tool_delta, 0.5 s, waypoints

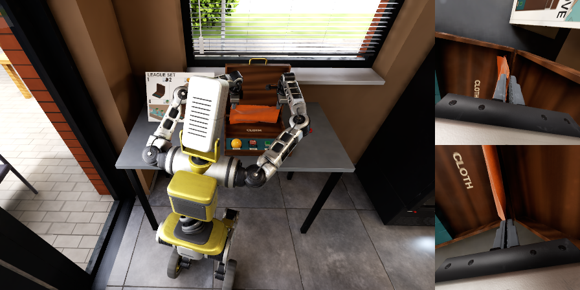R 350 718 1072, 1 96 28, 3 -28 96, 2. L 91 718 1079, 1 96 28, 3 -28 96, 8. Base. Camera 860, 0 69 72, 100 1 0

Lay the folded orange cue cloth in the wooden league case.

R500418547519501500498 L501418546519500500498 B500500500
